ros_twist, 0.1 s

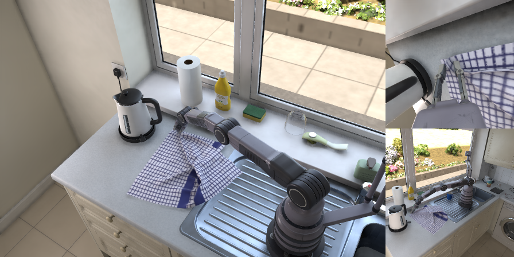R 654 308 32, 47 18 -86, -55 -71 -45, 18. Camera -561 414 1272, 69 -10 -71, -22 -97 -7

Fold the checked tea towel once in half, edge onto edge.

twist: {linear: {x: 0.040, y: 0.054, z: 0.007}, angular: {x: 0.16, y: -0.38, z: 0.00}}
gripper: {position: 0.018}
